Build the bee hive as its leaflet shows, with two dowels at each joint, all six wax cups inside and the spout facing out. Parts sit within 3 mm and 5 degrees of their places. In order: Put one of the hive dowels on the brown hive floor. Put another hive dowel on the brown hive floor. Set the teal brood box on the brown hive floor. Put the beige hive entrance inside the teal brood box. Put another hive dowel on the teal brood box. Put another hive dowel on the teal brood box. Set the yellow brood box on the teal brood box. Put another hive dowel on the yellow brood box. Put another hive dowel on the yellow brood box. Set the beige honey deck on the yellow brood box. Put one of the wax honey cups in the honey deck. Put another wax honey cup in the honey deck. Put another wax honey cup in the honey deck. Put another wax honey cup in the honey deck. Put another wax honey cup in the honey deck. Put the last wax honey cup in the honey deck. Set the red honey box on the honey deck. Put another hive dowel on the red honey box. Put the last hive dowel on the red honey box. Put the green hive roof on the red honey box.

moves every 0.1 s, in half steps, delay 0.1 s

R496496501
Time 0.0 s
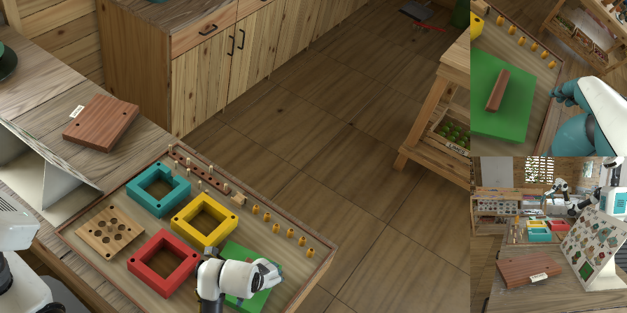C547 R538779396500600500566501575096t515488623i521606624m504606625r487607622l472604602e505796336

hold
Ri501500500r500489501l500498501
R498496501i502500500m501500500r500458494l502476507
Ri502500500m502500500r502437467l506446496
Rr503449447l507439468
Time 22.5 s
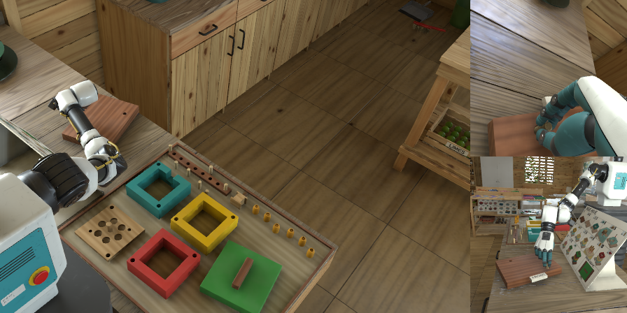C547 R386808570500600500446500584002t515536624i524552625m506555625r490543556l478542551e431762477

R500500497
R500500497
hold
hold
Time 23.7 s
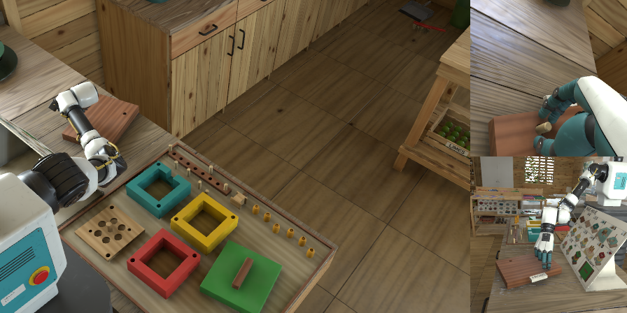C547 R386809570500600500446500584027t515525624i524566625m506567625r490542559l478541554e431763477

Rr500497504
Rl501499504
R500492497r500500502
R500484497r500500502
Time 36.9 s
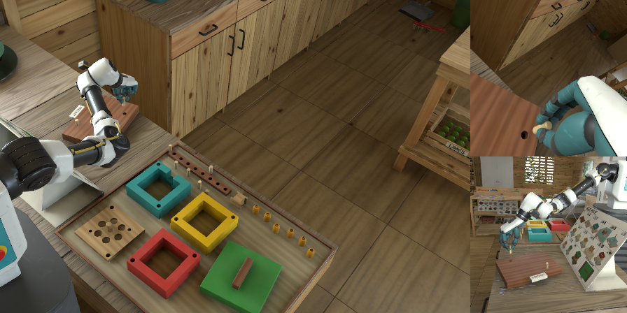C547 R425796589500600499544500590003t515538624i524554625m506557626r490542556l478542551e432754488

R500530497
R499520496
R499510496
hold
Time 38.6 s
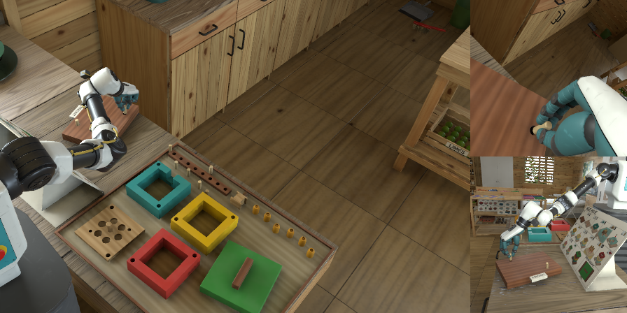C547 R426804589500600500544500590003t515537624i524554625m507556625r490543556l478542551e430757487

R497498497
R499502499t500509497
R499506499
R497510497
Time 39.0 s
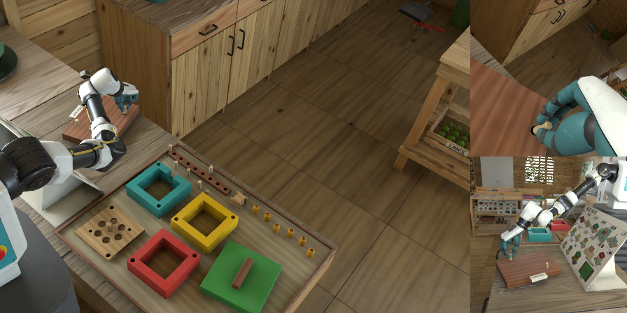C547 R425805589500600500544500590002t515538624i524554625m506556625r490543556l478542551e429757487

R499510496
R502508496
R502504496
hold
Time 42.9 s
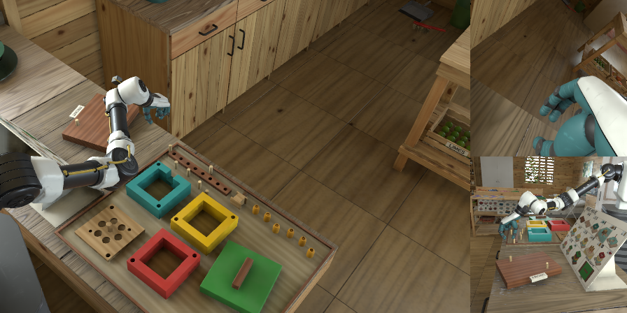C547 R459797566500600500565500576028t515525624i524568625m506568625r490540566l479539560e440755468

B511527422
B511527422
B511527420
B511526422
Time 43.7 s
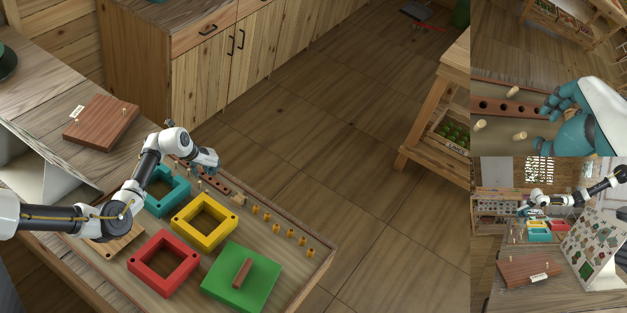C547 R504797503500600500592500539028t515525624i524568625m506568625r490540566l479539560e442755424

B507518448
B506515455
B504512465
B503509475
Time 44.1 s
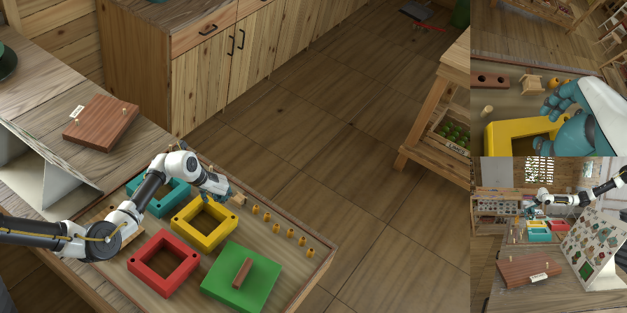C547 R511797478500600500597500524028t515525624i524568625m506568625r490540566l479539560e439755409

B502505485
hold
hold
R480496503500514500500t500498500i500502500m501502500 B500500500
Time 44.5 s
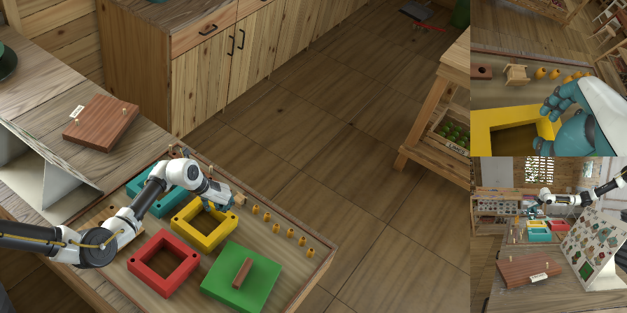C547 R513797472500600500598500520028t515525624i524568625m506568625r490540566l479539560e437755404

R458494509500530500500t500491500i500509500m501509500
R447492517500538500500
R445492525500538500500m500506500
R450496529500536500500
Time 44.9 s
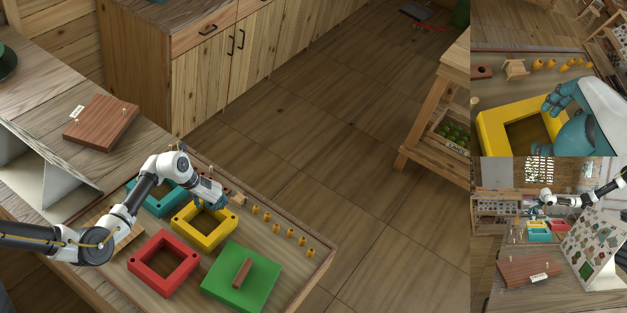C547 R505797475500600500600500500044t515518624i524576625m507576625r490540566l479539560e433758408

R452498529498536500500
R455498525498538500500
R453498523500538500500
R453498523500536500500
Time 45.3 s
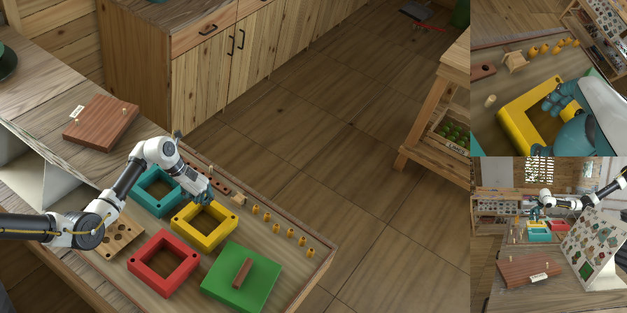C547 R496797481499600500596501473046t515516624i524577625m506577626r490540566l479539560e425761421

R451496525500536500500
R450496527500536500500
R446496527500536500500
R447496523498530500500
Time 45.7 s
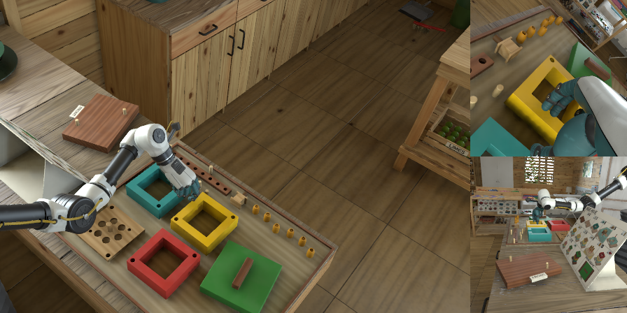C547 R486797487500600501586501448046t515516624i524577625m506577626r490540566l479539560e417760433

R455496517498524500500
R472498508500514500500
hold
hold
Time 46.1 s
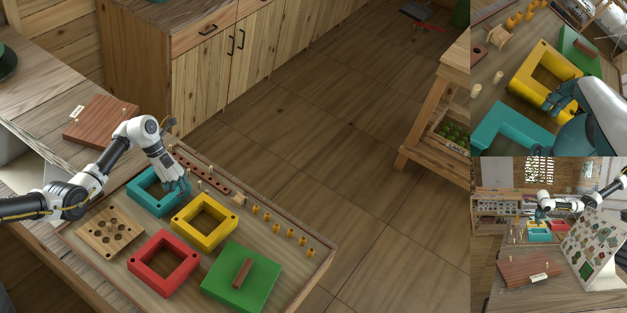C547 R479797491500600500577500436046t515516624i524577625m506577626r490540566l479539560e412758441

hold
hold
R498516496
R496536494
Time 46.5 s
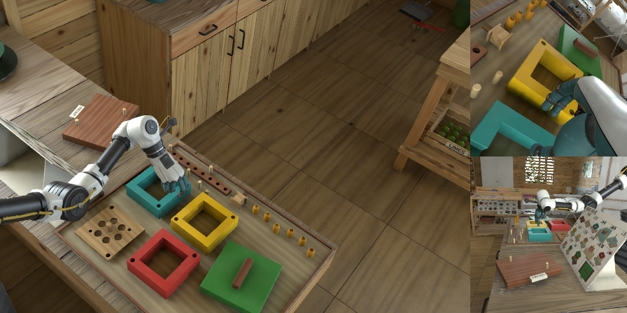C547 R479798490500600500577500436046t515516624i524577625m506577626r490540566l479539560e412758441

R494548494
R496544496
R496536498
R498524500
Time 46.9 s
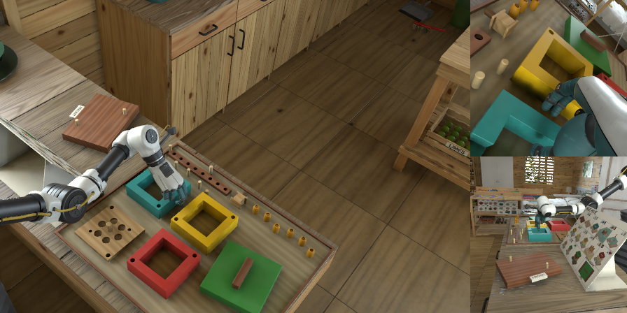C547 R478808490499600500577500436046t515516624i524577625m506577626r490540566l479539560e411759440

R498510500
hold
hold
hold
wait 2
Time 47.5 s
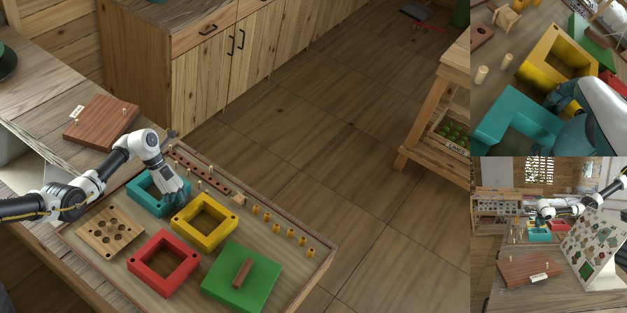C547 R478810490500600500577500436046t515516624i524577625m506577626r490540566l479539560e410759441

R498494496
hold
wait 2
Rt502517500i498493501m497491501
Rt502523498m497492502
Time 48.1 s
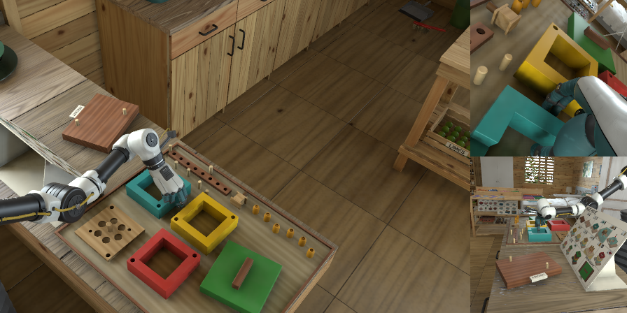C547 R479810490500600500577500436045t515517624i524577625m506577626r490540566l479539560e410759440

Rt503524497i498493501m498492501
Rt503525494i499492500m500490499
Rt503526492i499492500m500489498
Rt503528489m500488498
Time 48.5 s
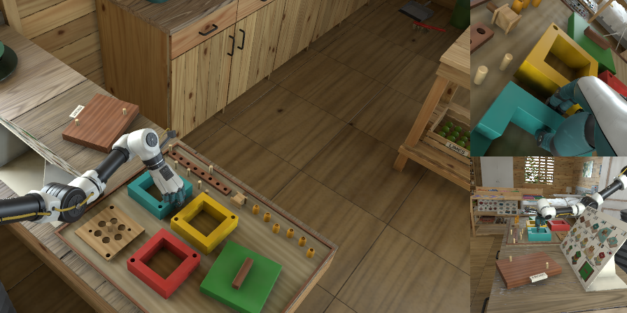C547 R478810490500600500577500437020t517536624i522571627m504571628r490540566l479539560e410759440

Rt502529489i500490499
Rt501529488
Ri500487498
Rm501486496
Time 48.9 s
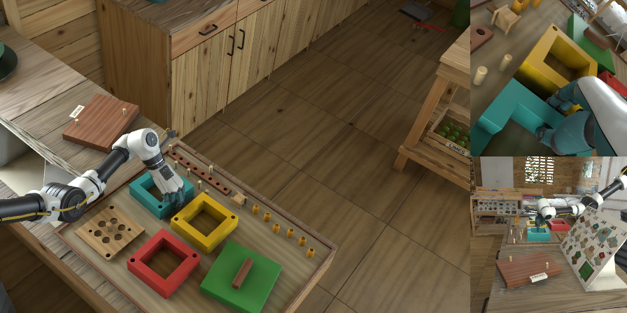C547 R479810490500600500577500437019t518539625i522573628m503572629r490540566l479539560e410759440

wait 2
R498494498
R498488498
R496474500
R496458500
R496446500
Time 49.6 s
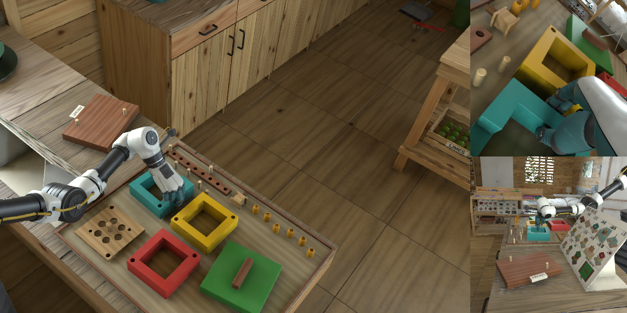C547 R478807490500600500577500436019t518539625i522573628m503572629r490540566l479539560e410759440

R498442498
R498460498
R498480498
hold
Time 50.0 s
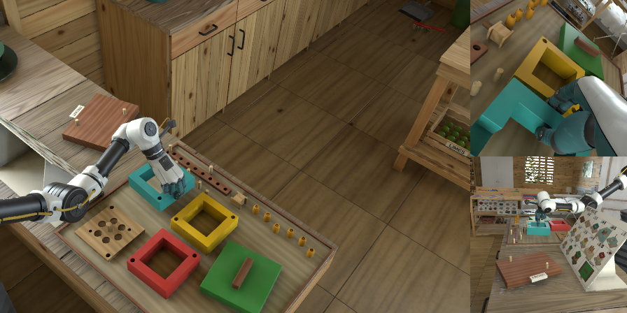C547 R478799490500600500577500436019t518539625i522574628m503572629r490540566l479539560e412758440

hold
R500470498502486502500
R504448496502470502500
R511444487500462502500
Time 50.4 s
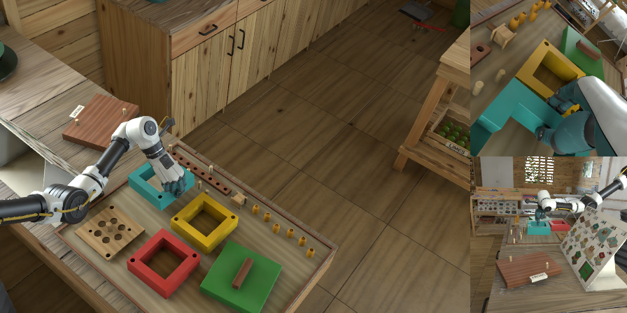C547 R479796491499600500581501442019t518539625i522573628m503572629r490540566l479539560e412759439

R517456483500462502500
R527468482500462502500
R533478482500462502500
R533486482500462502500
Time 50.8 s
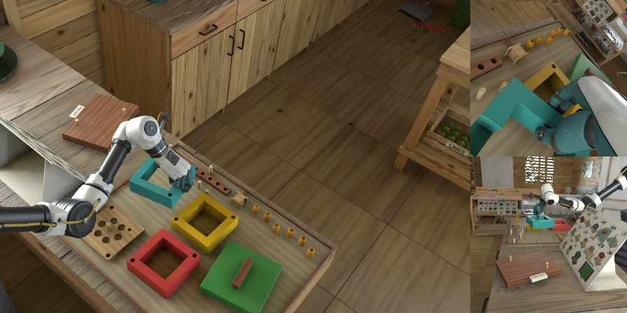C547 R483789487498600499594501466019t518539625i522574628m503572629r490540566l479539560e418761431

R531488480500464500500
R529492480500464500500
R529494478502464502500
R533494478502462502500
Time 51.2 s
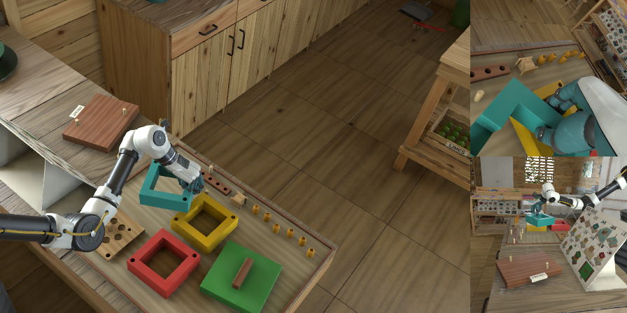C547 R491788483498600498600502493019t518539625i522574628m503572629r490540566l479539560e425762420

R535492478500462502500
R539494476500462500500
R539494476500464500500
R542494473500464502500
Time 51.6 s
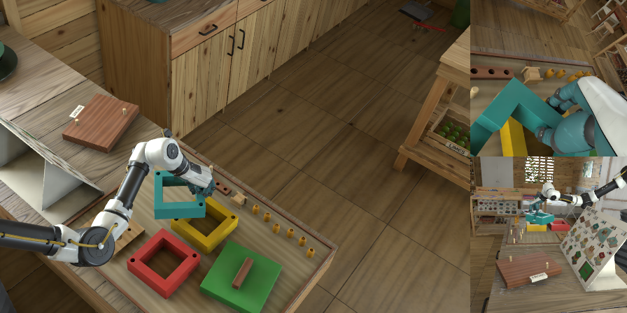C547 R499788479499600498598502521019t518539625i522574628m503572629r490540566l479539560e434758407

R541492475500468502500
R527492482500480500500
R507492492
hold
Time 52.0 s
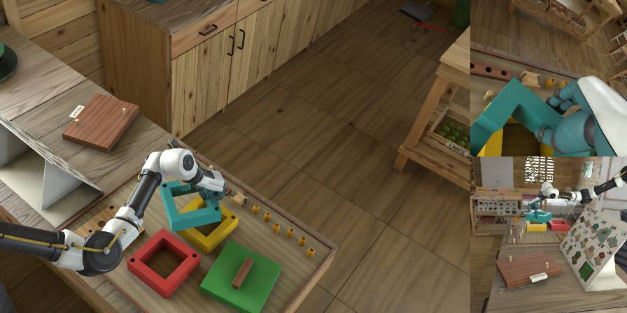C547 R506788475499600497592502539019t518539625i522574628m503572629r490540566l479539560e441750398

hold
hold
B500499502
B500497509
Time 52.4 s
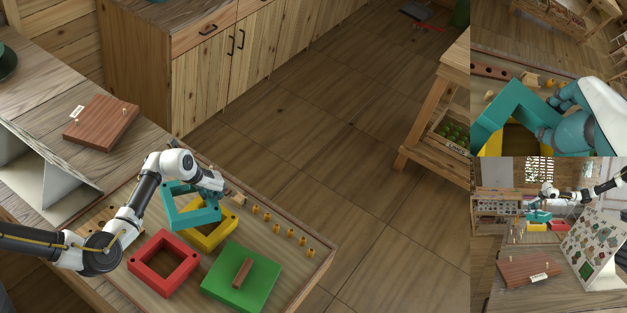C547 R506787475499600497592502539019t518539625i522574628m503572629r490540566l479539560e441750398

B499494520
B498491531
B498487541
B499484550
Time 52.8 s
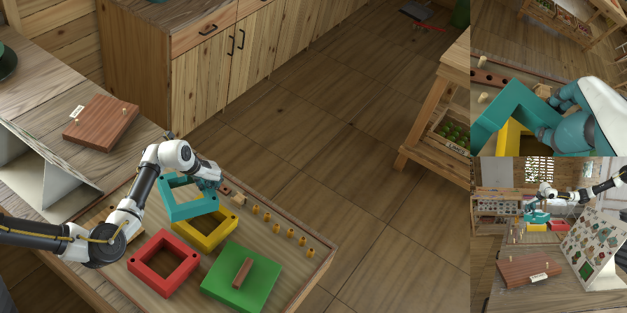C547 R503787486499600497589502545019t518539625i522574628m503572629r490540566l479539560e443750403

B499482557
B498480564
B498478570
B498477575
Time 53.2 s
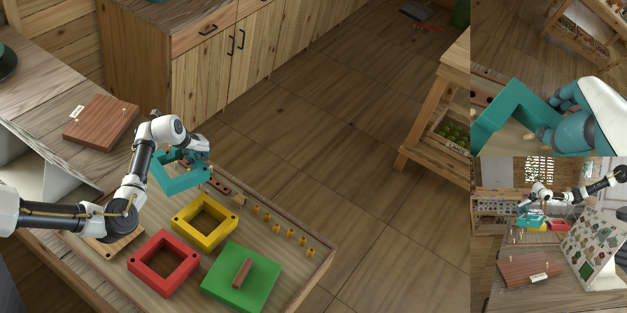C547 R491788516499600497580502561019t518539625i522574628m503572629r490540566l479539560e447750422

B498476578
B498475579
B498475579
B498476577
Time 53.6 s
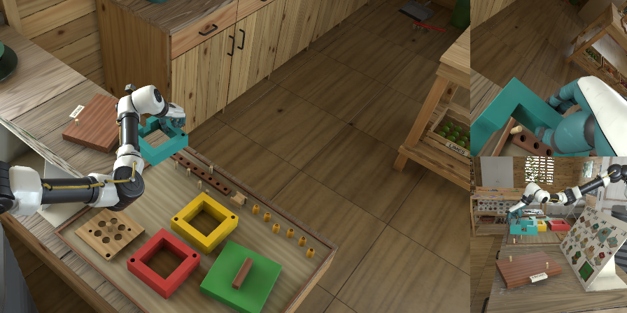C547 R468787549500600497563502578019t518539625i522574628m503572629r490540566l479539560e447750448

B498477574
B498478571
B498480564
B498482558
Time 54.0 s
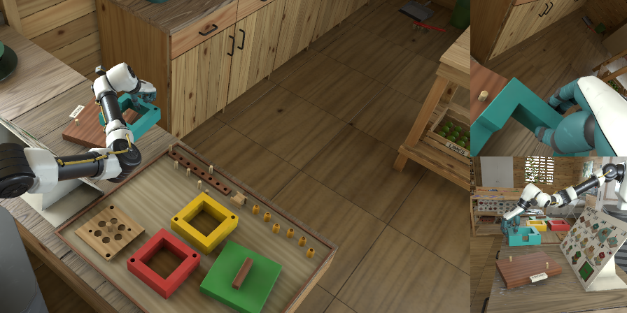C547 R439788575501600497544502590019t518539625i522574628m503572629r490540566l479539560e442750472

B499485548
B499487540
B499490531
B499494520
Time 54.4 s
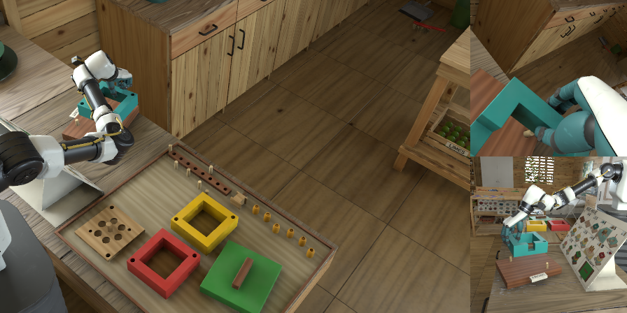C547 R419788589501600497531502595019t518539625i522574628m503572629r490540566l479539560e435750488

B499497509
hold
hold
hold
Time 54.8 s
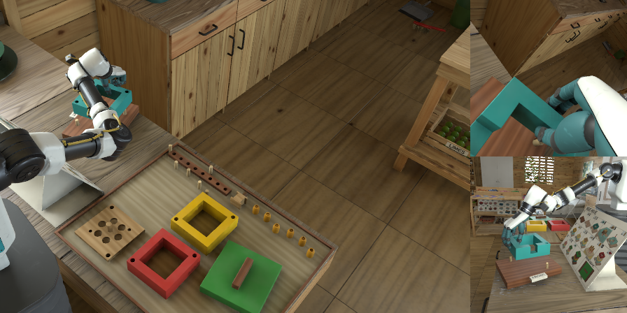C547 R415787590501600497529502596019t518539625i522574628m503572629r490540566l479539560e433750491

hold
hold
hold
hold
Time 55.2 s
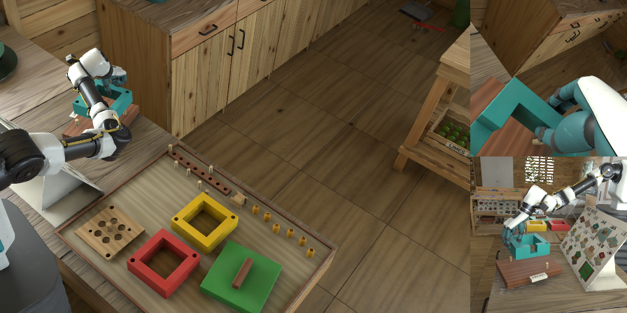C547 R415788591501600497529502596019t518539625i522574628m503572629r490540566l479539560e433750491

hold
R489508500497496500500
R479522503497494500500
R476530503497494500500
R480528502
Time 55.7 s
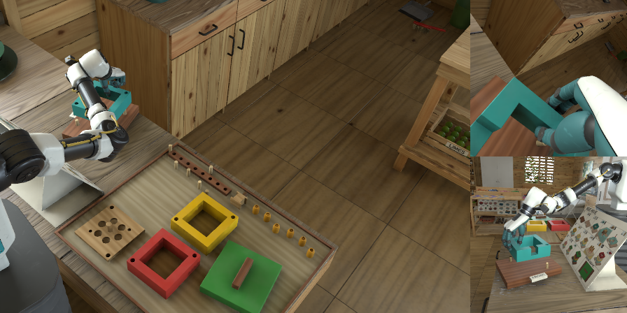C547 R413790591501600496527503596019t518539625i522574628m503572629r490540566l479539560e430752492

R489522500
R496514498
R499504499
hold
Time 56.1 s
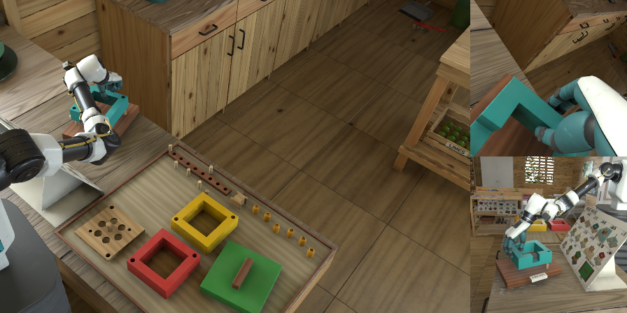C547 R411796592502600496525504597019t518539625i522574628m503572629r490540566l479539560e425756492

hold
hold
R500496497
R500498497500498500500
R499502496
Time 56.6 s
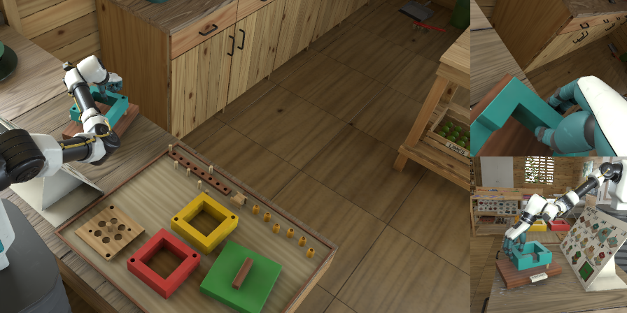C547 R411797592502600496525503597019t518539625i522574628m503572629r490540566l479539560e424756492

R500504494
R500506494
R502506496
hold
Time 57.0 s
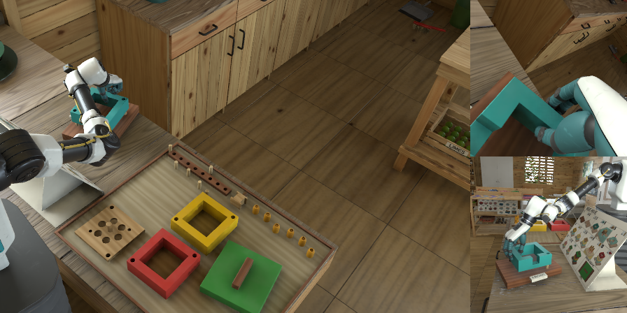C547 R411799592502600496524503597019t518539625i522574628m503572629r490540566l479539560e425757491

hold
hold
R499494496
hold
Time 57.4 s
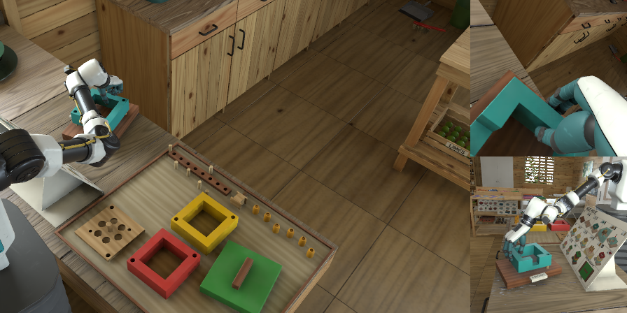C547 R411800592502600496524503597019t518539625i522574628m503572629r490540566l479539560e424757491

R497494494
hold
hold
hold
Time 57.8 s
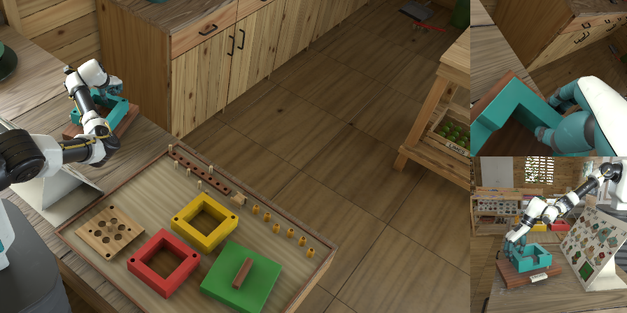C547 R411800592502600496524503597019t518539625i522574628m503572629r490540566l479539560e425757491

hold
hold
R500500500497500500500
R500508500
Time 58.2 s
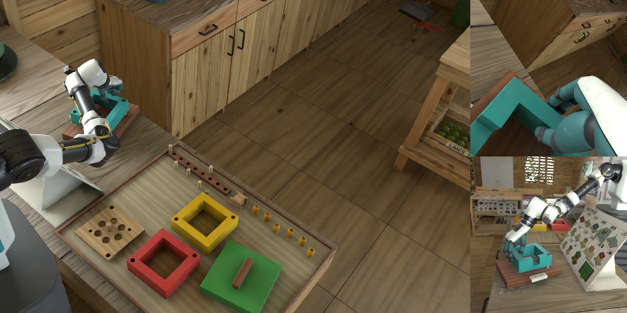C547 R411800592502600496524503597019t518539625i522574628m503572629r490540566l479539560e425757491

R497510500
R499510499
R499506499
R499504496
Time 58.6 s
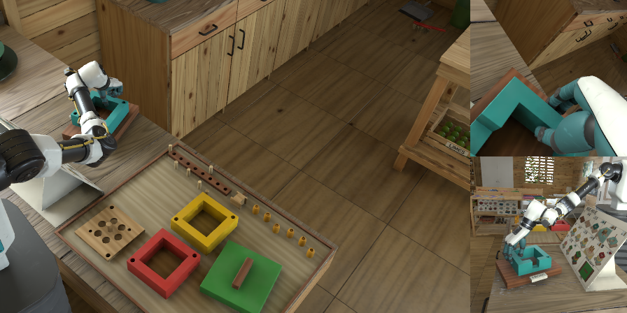C547 R411803592502600495524504597019t518539625i522574628m503572629r490540566l479539560e422758491

R499500496
hold
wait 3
R499496496500502500500t500514495i500493499m500493498
Rt500499500i500499500m500499500
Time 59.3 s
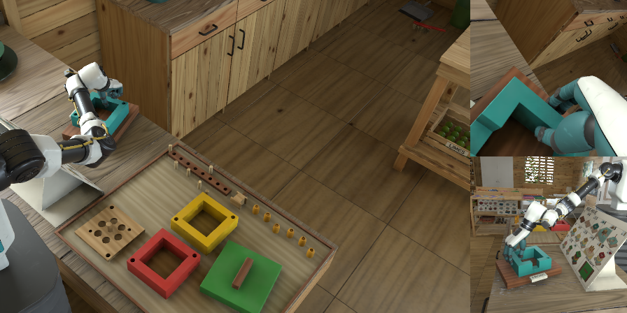C547 R410804592502600495524504597019t518539625i522574628m503572629r490540566l479539560e421758491

R499496496500500500500t500498500i500502500m500502500
Rt500496500i499504500m500504500
Rt499487499i499507498m500508498
Rt498481499i500507498m502509497
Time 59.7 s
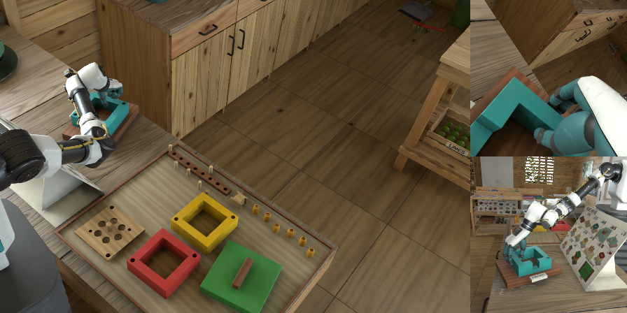C547 R410804592502600496525504597024t518536625i522576628m503575629r490540566l479539560e421759491

Rt498485499i502499498m503502497
Rt498493500i502495499m503495498
Ri501494499
hold
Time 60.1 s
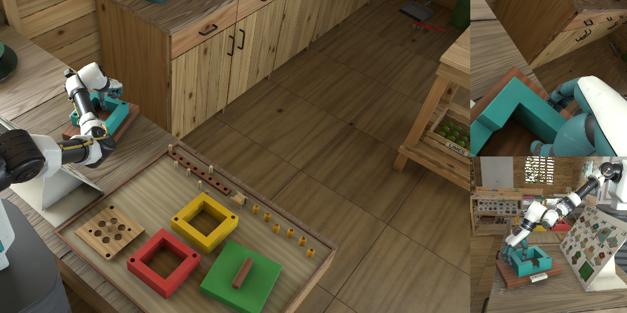C547 R410804592502600495525504597045t516519624i523578626m506579626r490540566l479539560e421759491

R500492497i500498500m500498500
R500486497
R500472497
R500456494i500498500
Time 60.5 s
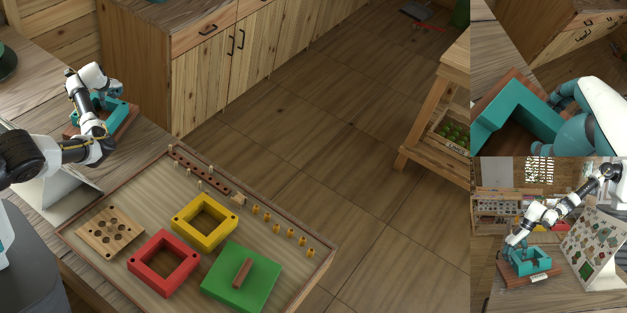C547 R410803592502600495525504597041t515519625i523575626m506575626r490540566l479539560e422758491

R499440496
R494430497
R494440497
R497466497i500501500
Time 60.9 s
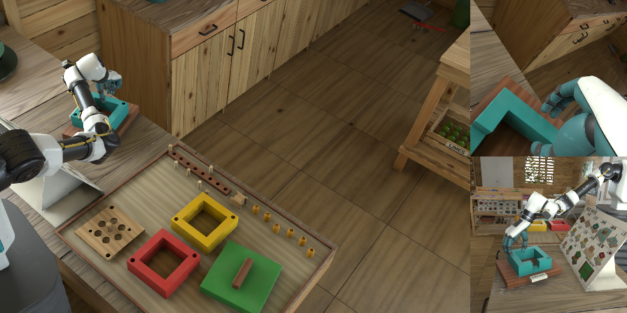C547 R410793592502600496525504597040t515519625i523574626m506575626r490540566l479539560e425755493

hold
hold
R499496499
hold
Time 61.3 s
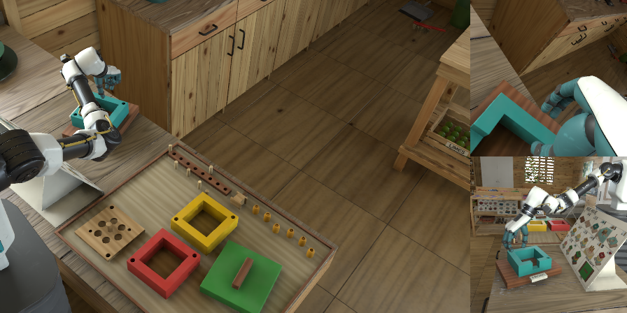C547 R410789592502600495525504597040t515519625i523575626m506575626r490540566l479539560e425753493

B497501496
B490502483
B480505466
B471507451
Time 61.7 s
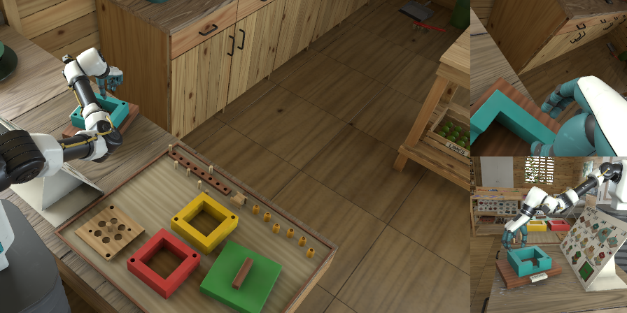C547 R414789590502600495527504596040t515519625i523575626m506575626r490540566l479539560e428753490

B465509441
B462510436
B463510438
B468508446
